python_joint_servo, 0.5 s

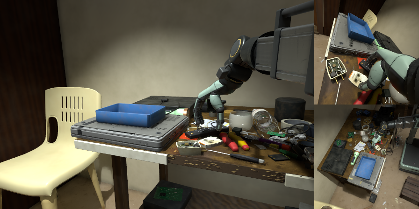R joints 66 93 74 56 21 -61 -36, 370 -532 66, 1 0 -100, 82 -57 0, 61, tips 15 9 124, 24 85 126, 6 85 125, -10 40 67. Torso joints 455. Camera 262 88 254, 40 -89 -20, -91 -40 -3
arm.servo_j([1.143, 1.615, 0.074, 0.056, 0.367, -1.071, -0.625])
arm.gripper.move(0.061)
arm.move_thumb(0.015, 0.009, 0.124)
arm.move_index(0.024, 0.085, 0.126)
arm.move_middle(0.006, 0.085, 0.125)
arm.move_ring(-0.010, 0.040, 0.067)
torso.move(0.455)

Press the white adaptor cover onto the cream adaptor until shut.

arm.servo_j([1.147, 1.540, 0.072, 0.055, 0.385, -1.003, -0.661])
arm.gripper.move(0.060)
arm.move_middle(0.006, 0.084, 0.125)
arm.move_ring(-0.010, 0.041, 0.066)
